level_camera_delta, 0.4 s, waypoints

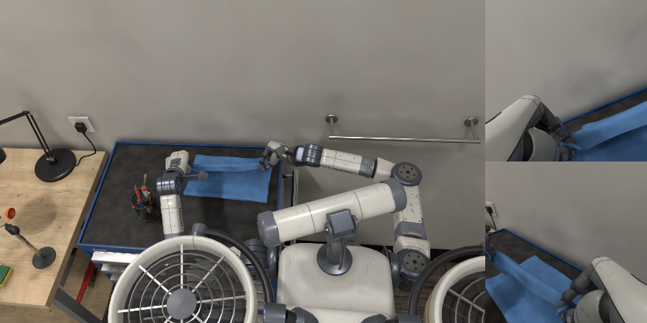R -34 1103 809, -60 79 -12, -26 -6 96, 0, tips 5 39 124, 18 47 124, 6 45 62, -10 43 56, -22 42 51. L -280 1120 829, 10 93 36, 10 35 -93, 0, tips 10 -39 124, 18 -49 125, 6 -45 63, -10 -43 56, -22 -42 51. Camera 1239, -7 80 60, 100 9 0

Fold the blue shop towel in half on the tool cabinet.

R493477424506489504500t513528488i504476487m500500500r500500500l501499500 L492480431519509507501t508473488i504524487m500500501r500500500l500500500
